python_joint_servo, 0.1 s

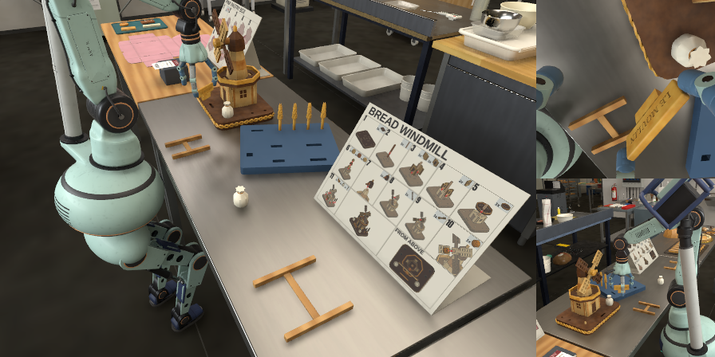R joints 6 -20 129 0 59 70, 262 -28 164, 3 -2 -100, 24 -97 2, 99, tips 0 -63 147, 48 28 149, -47 27 150. Torso joints 230. Base. Camera -423 -1042 690, 56 56 -61, 70 -71 0
arm.servo_j([0.098, -0.350, 2.255, 0.004, 1.038, 1.230])
arm.gripper.move(0.099)
arm.move_thumb(0.000, -0.063, 0.147)
arm.move_index(0.048, 0.028, 0.149)
arm.move_middle(-0.047, 0.027, 0.150)
torso.move(0.230)
base.move(0.000, 0.000, 0.000)

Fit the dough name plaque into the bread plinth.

arm.servo_j([-0.040, -0.324, 2.236, -0.010, 1.035, 1.043])
arm.gripper.move(0.096)
arm.move_thumb(0.000, -0.062, 0.147)
arm.move_index(0.046, 0.027, 0.149)
arm.move_middle(-0.045, 0.026, 0.150)
